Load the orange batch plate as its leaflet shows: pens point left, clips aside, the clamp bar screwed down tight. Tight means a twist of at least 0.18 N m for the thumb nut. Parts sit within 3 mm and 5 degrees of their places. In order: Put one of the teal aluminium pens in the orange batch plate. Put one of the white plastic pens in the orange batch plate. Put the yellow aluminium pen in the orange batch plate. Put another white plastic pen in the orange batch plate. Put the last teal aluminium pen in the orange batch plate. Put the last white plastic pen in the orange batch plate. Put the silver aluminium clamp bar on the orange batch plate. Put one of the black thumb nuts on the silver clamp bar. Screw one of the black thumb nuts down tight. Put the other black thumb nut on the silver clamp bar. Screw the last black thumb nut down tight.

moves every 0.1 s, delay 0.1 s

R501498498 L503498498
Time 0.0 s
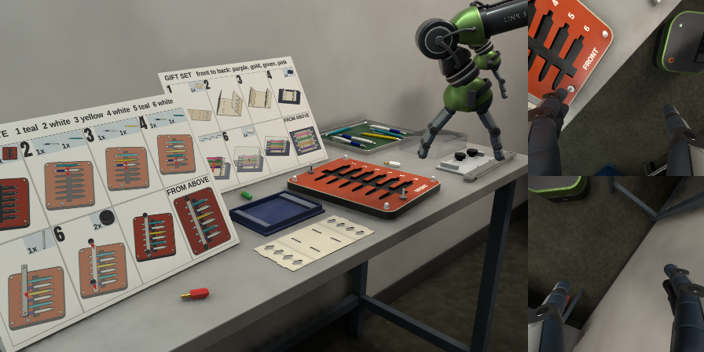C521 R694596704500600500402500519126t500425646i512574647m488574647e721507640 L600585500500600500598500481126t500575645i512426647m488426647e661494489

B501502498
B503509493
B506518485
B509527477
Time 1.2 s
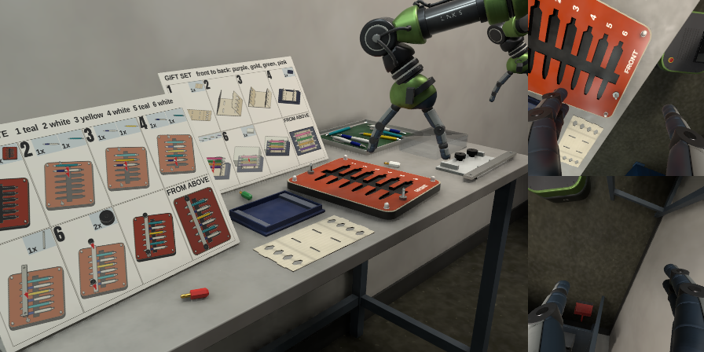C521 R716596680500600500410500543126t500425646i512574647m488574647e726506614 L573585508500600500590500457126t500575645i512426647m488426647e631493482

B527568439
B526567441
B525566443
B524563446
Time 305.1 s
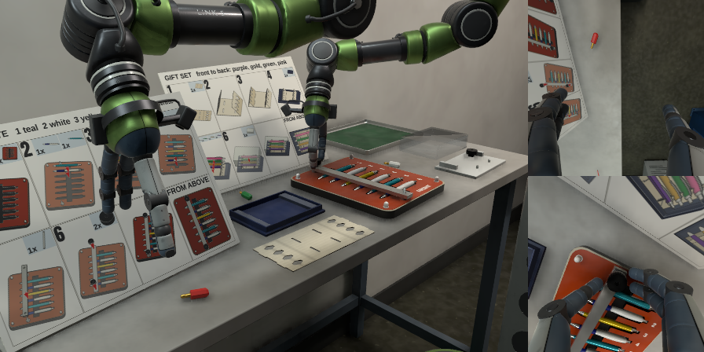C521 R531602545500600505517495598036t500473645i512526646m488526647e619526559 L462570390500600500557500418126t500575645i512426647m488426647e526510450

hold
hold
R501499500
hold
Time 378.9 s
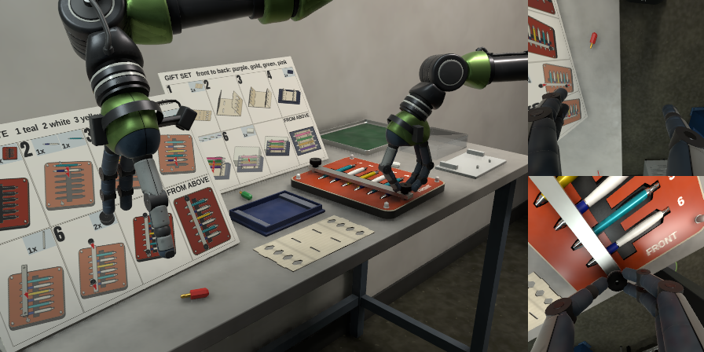C521 R573602501504600500596496527019t500481645i512517647m488517647e674533512 L462570389500600500557499418126t500575645i512426647m488426647e533491428

Rt500497500i500503500m500504500
Rt500496500i500504500m500505500
R501499501t500493500i500508500m500508500
Rt500495500i500506500
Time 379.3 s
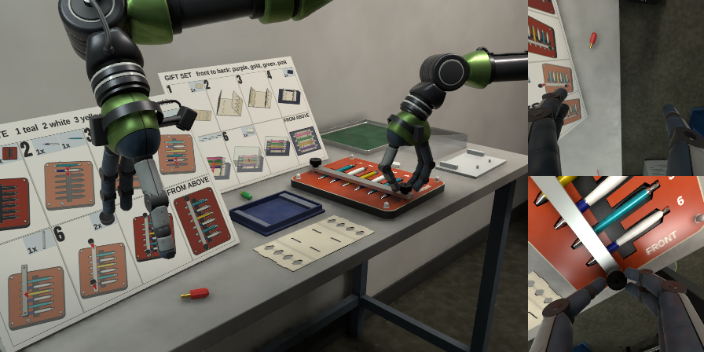C521 R573602501504600501596496527027t500477645i512521647m488521647e674533512 L462570389500600500557500418126t500575645i512426647m488426647e533491427

hold
Rt500499500
R501499500500499500500t500499500m500501500
R501498500500492500500
R501497499500483500500
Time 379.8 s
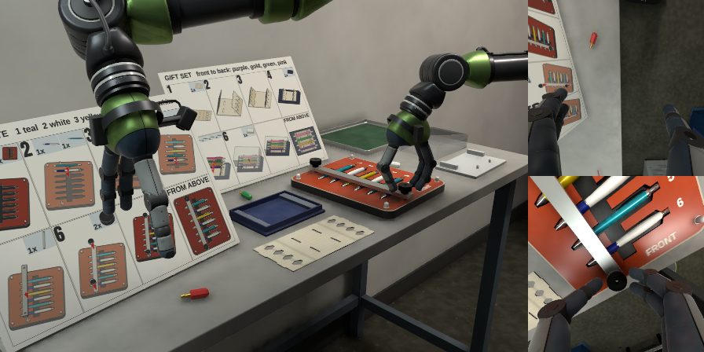C521 R573602501504600501596496527036t500473645i512526647m488526647e674533512 L462570389500600500557499418126t500575645i512426647m488426647e533491428

R502498499500467500500
R502499499500452500500
R502499500500441500500
R501499499500436500500
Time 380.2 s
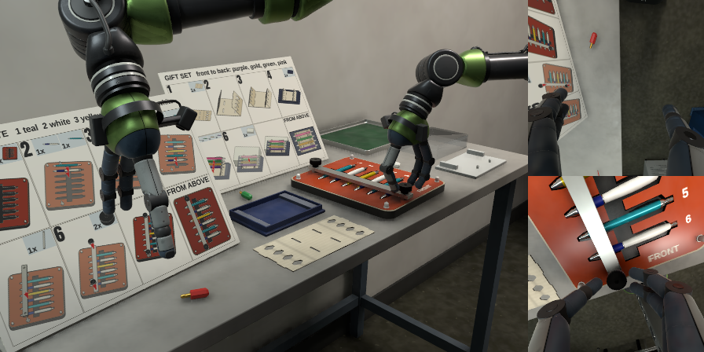C521 R574601501504600502585495552037t500472645i512526647m488526647e672532513 L462570389500600500557500418126t500575645i512426647m488426647e533491428

R500498499499434501500
R501498498499434500500
R502498499499434500500
R502498499499434500500
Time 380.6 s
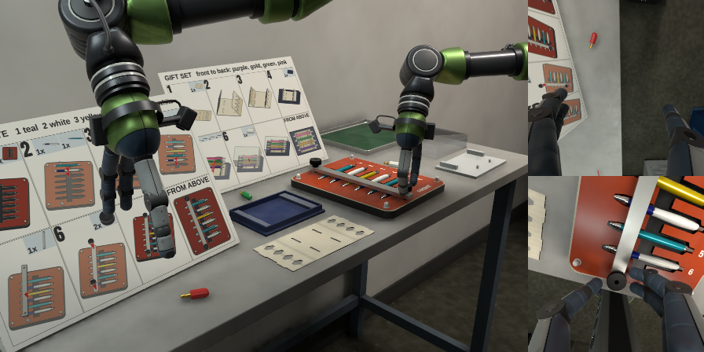C521 R574601501502600505532495595037t500472645i512526647m488526647e664529514 L462570389500600500557499418126t500575645i512426647m488426647e533491428

R503498500499434500500
R503498500499434500500
R503498500500434499500
R503498500500434499500
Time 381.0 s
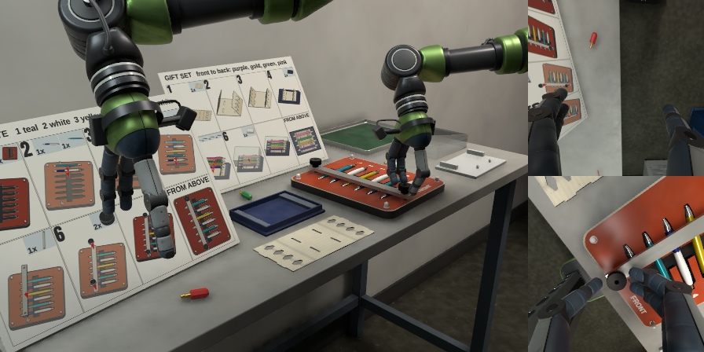C521 R574601501498600505463495593037t500472645i512526647m488526647e653524514 L462570389500600500557500418126t500575645i512426647m488426647e533491428

R502498501500434499500
R502499500500434499500
R502499500500434499500
R502499500500434499500
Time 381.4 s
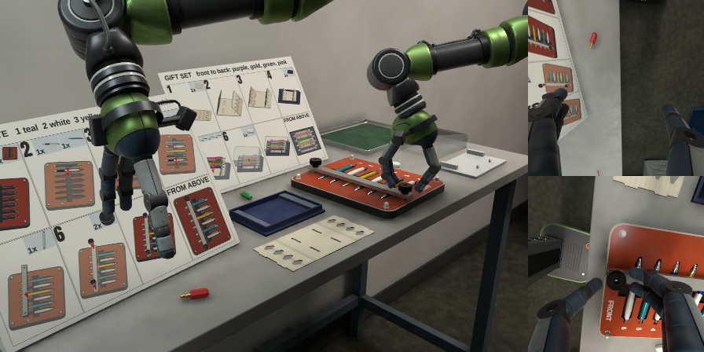C521 R574601502495600502411495546037t500472645i512526647m488526647e644518512 L462570389500600500557499418126t500575645i512426647m488426647e533491428

R502498500500434499500
R503498501501433499500
R502498501501433500500
R502499501501434500500
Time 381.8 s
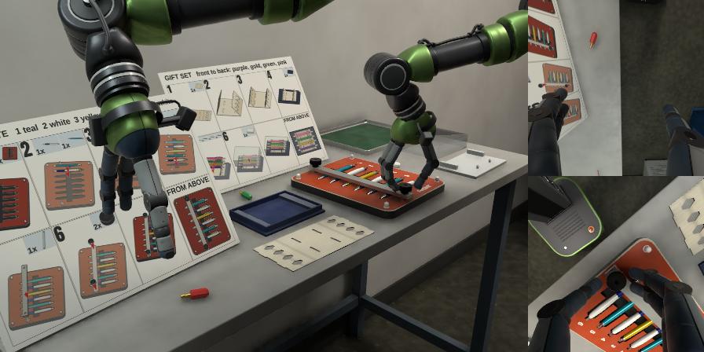C521 R574601502495600499403495477037t500472645i512526647m488526647e641515508 L462570389500600500557499418126t500575645i512426647m488426647e533491428

R502499501501434500500
R502499501501436500500
R502500501501446500500
R502502500501459500500
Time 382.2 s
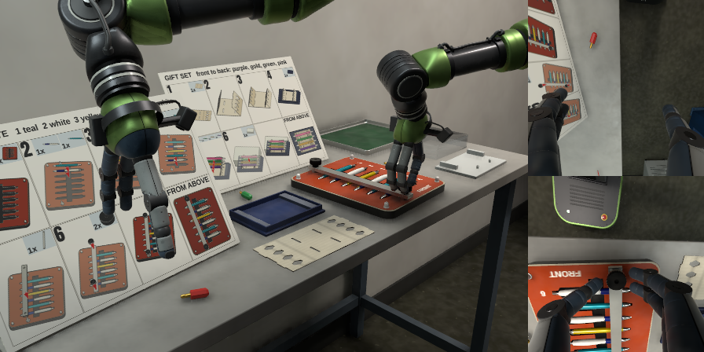C521 R574601502497600496441495419037t500472645i512526647m488526647e647520505 L462570389500600500557499418126t500575645i512426647m488426647e533491428

R501502500501475500500
R501501500501487500500
hold
hold
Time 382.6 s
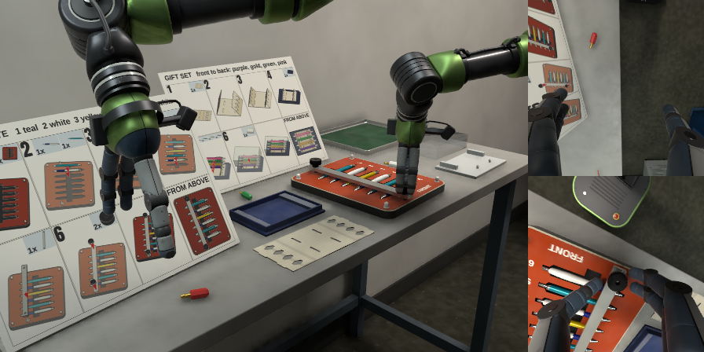C521 R574602502499600496474496404037t500472645i512526647m488526647e652523504 L462570389500600500557500418126t500575645i512426647m488426647e533491428

hold
hold
Rt500505500i500495500m500495500
hold
Rt500505500i500495500m500495500
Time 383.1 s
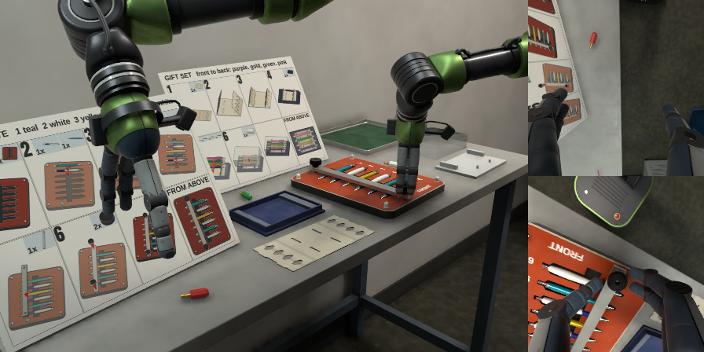C521 R574602502499600496475496403035t500473645i512525647m488526647e652523504 L462570389500600500557500418126t500575645i512426647m488426647e533491428

Rt500505500i500495500m500495500
Rt500505500i500495500m500495500
Rt500505500i500495500m500495500
Rt500505500i500499500m500495500
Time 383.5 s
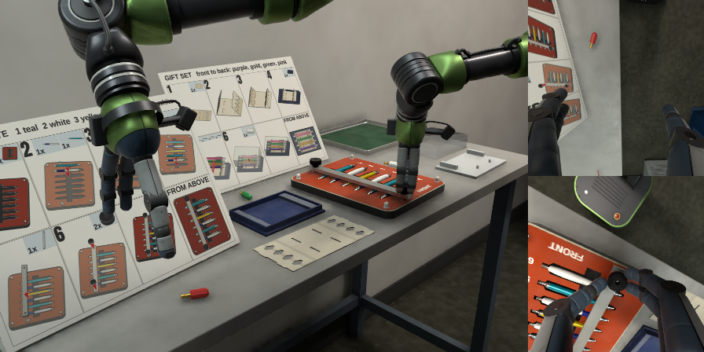C521 R574602502499600496475496403023t500480645i512520647m488519647e652523504 L462570389500600500557500418126t500575645i512426647m488426647e533491428

R502499500t500501499i500498499m500498499
Rt500504498i500495498m500496498
Rt500506498i500494498m500495498
R502499500500504500500t500506498
R502499500500511500500
R503499500500522500500
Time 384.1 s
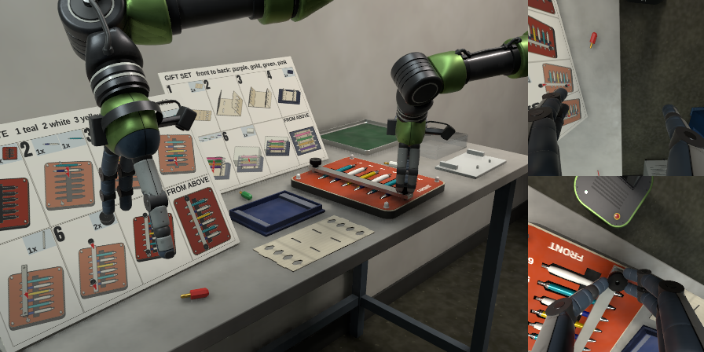C521 R574602502499600496475496403019t500482645i512518647m488518647e652523504 L462570389500600500557499418126t500575645i512426647m488426647e533491428

R503499499500534500500
R503499499500543500500
R503500498500549500500
R503499498500550500500
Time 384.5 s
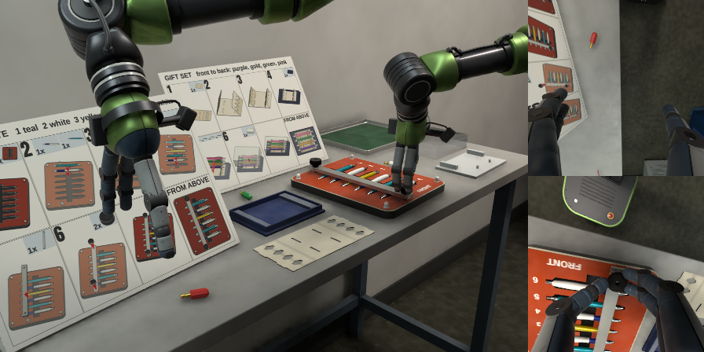C521 R574602502497600497447496415019t500482645i512518647m488518647e648520504 L462570389500600500557499418126t500575645i512426647m488426647e533491428

R503499498500551500500
R503499499500551500500t500506498m500495498
R502499499499551500500t500507497i500495498m500494498
R502499499499551500500t500506498i500496499m500496498
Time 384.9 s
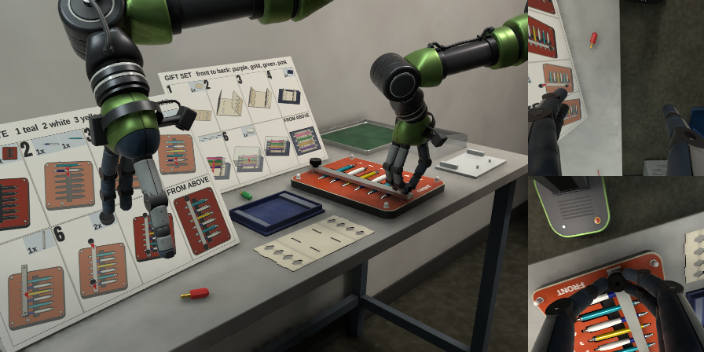C521 R574602502496600499411495455019t500482645i512517646m488517647e642516506 L462570389500600500557499418126t500575645i512426647m488426647e533491428

R502499499499551500500
R502499498500551499500t500505499
R502499498500551499500m500495499
R502498498500547500500
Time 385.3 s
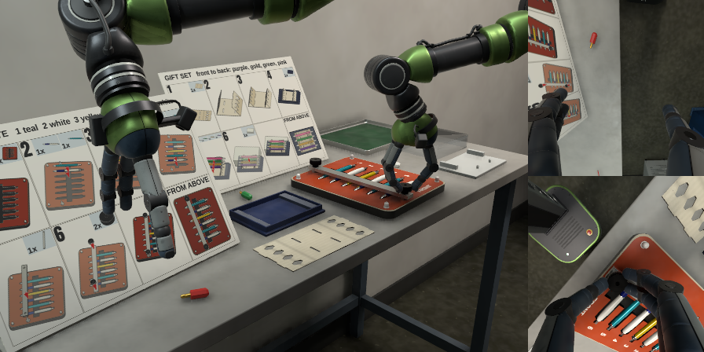C521 R574602501495600501400495508019t500482645i512517646m488518646e641515509 L462570389500600500557500418126t500575645i512426647m488426647e533491428

R502498498499539500500
R502498499499528500500
R502499499499517500500
hold
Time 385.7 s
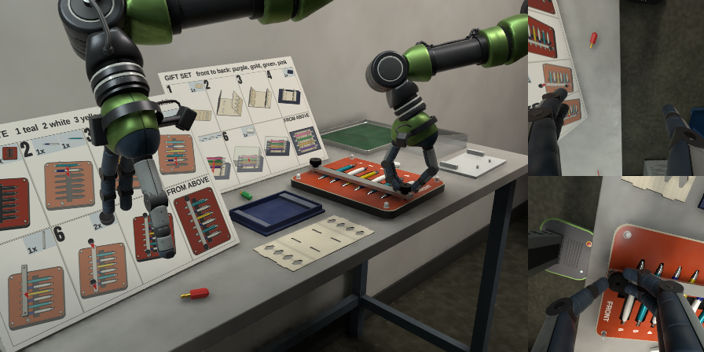C521 R574602501496600503414496551019t500482645i512518647m488518647e644518512 L462570389500600500557499418126t500575645i512426647m488426647e533491428

R502499499t500506498i500494498m500493498
Rt500507498
Rm500492497
Ri500493498
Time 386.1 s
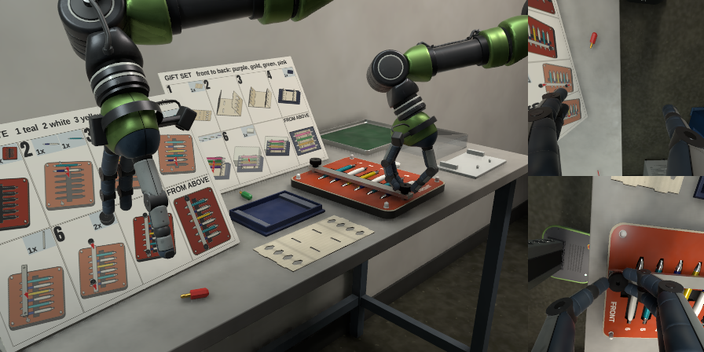C521 R574602501497600502418496557019t500483645i512518647m488518647e644518512 L462570389500600500557499418126t500575645i512426647m488426647e533491427

R502499499500501500500t500511496i500490497m500489496
R502499499500505500500t500513495i500488496m500487496
R502499499500511500500
R501499499500517500500
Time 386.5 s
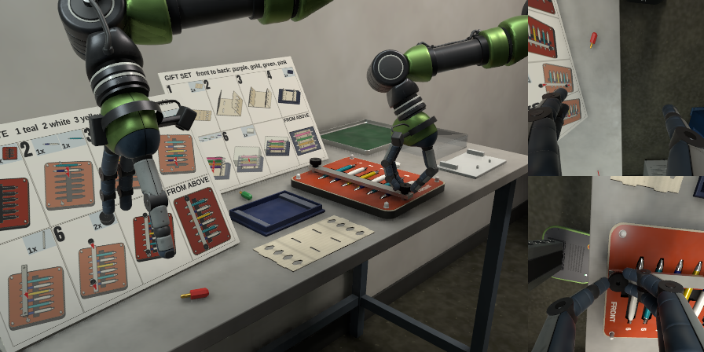C521 R574602501497600502419496558018t500483645i512518647m488518647e644518512 L462570389500600500557499418126t500575645i512426647m488426647e533491428

R501499499500521501500m500487495
R501499499500524501500
R501499499500525501500
R501499499500526500500t500511496i500490496m500488496
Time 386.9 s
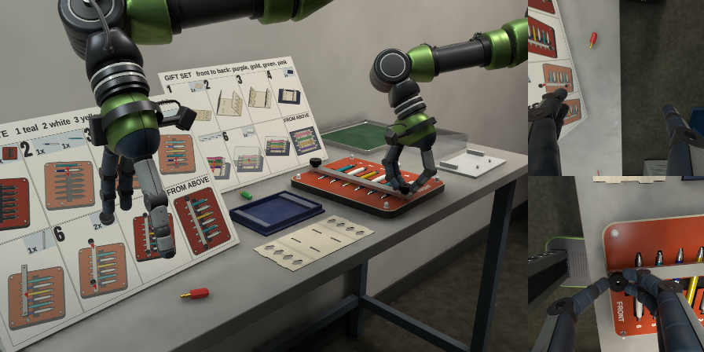C521 R574602501497600503432496573017t500483645i512517647m488518647e647520513 L462570389500600500557499418126t500575645i512426647m488426647e533491428

R501499499500526500500t500509496m500490496
R501499499500526500500t500508497i500492497m500491497
R501499499500524500500t500509496i500491497m500489496
R501499499500520500500t500511496i500490497m500488496
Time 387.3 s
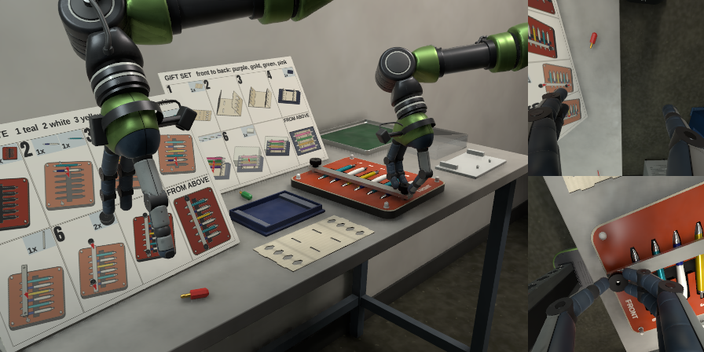C521 R574602501498600504455496589018t500483645i512517646m488518646e651523514 L462570389500600500557499418126t500575645i512426647m488426647e533491428

R501499499500514500500t500512495i500489496m500487495
R502499499500508501500
R502499499
hold
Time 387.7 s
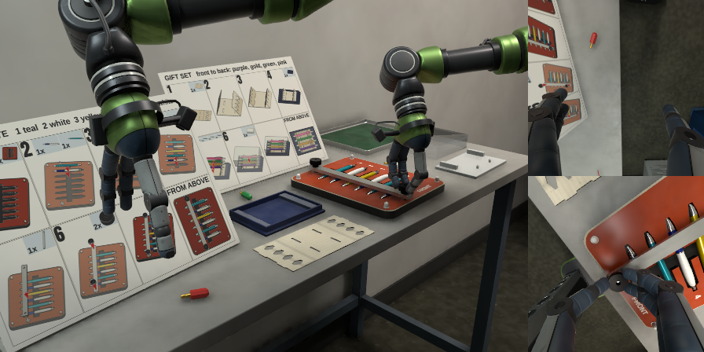C521 R574602501499600504472496596017t500483644i512517646m488518646e654524514 L462570389500600500557499418126t500575645i512426647m488426647e533491428

hold
hold
R501499499500504500500t500513495i500487496m500486495
R501499499500509500500i500487495
